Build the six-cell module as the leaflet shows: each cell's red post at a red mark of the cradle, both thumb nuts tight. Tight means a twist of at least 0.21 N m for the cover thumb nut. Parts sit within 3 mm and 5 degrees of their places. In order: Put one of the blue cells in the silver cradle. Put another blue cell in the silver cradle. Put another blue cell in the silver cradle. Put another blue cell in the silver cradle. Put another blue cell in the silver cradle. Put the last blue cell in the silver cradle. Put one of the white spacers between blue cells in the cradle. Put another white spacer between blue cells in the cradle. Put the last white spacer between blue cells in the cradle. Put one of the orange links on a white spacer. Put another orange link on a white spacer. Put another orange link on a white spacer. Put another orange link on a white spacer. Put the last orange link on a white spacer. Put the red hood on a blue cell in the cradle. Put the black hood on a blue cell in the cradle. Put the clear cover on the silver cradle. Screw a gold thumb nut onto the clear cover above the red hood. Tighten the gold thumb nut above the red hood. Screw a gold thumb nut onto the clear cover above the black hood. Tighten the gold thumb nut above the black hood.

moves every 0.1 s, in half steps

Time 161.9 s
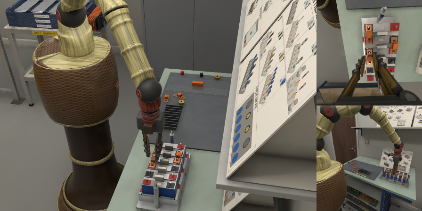C537 R487743515500600500597500478025e445606583

R506474572
R510488607500498500500
R512496632
R515494642500498500500
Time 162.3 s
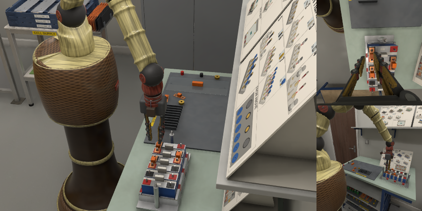C537 R490741537500600499598500478028e446597594

R513494645
R511496645503496499500
R511498645
R514498643
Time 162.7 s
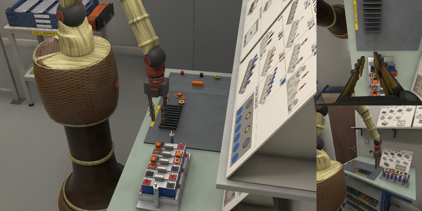C537 R493741567500600499598500480028e448589609

R514496643502498501500
R513496645
R513496645503496499500
R513496645
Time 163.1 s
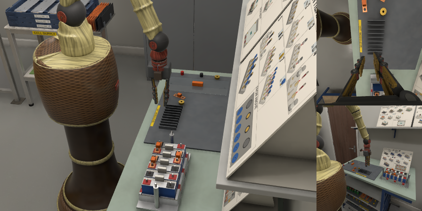C537 R496741597500600499598500482028e449584625

R516496644503498499500
R515498646502498501500
R514506643
R514516639503498499500
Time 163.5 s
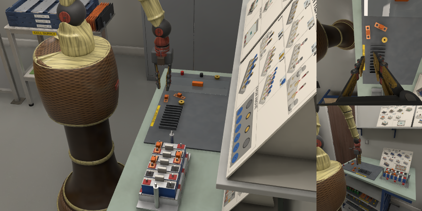C537 R499742627499600498599500483028e451581641

R513538621
R508562597504498500500
R505574559
R503570528
